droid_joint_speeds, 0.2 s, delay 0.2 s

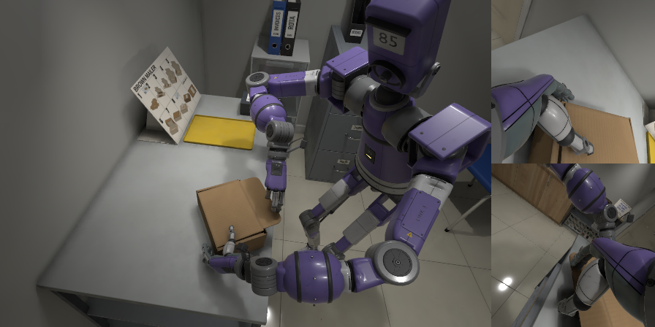R joints 97 43 -83 127 58 -56 27, 408 5 104, 3 5 -100, 49 87 6, 70, tips 15 4 124, 23 89 126, 7 90 125, -10 40 66. L joints 85 33 -70 62 115 -43 42, 625 52 61, -21 -93 -31, -84 2 54, 86, tips 19 4 124, 21 -97 126, 3 -97 125, -12 -97 121. Torso joints 421. Base. Camera 740 446 805, -31 -63 -71, -92 39 4

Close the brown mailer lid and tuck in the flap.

[-0.18, -0.03, -0.08, -0.19, -0.19, 0.15, -0.06, 0.27, 0.000, 0.000, 0.000, 0.000, 0.000, 0.000, 0.000, 0.000, 0.000, 0.000, 0.000, 0.000, 0.00, -0.01, 0.00, -0.02, 0.01, -0.01, -0.01, 0.12, -0.011, -0.002, 0.000, 0.000, 0.000, 0.000, 0.000, 0.000, 0.000, 0.000, 0.000, 0.000, 0.000, 0.000, 0.000, 0.00]
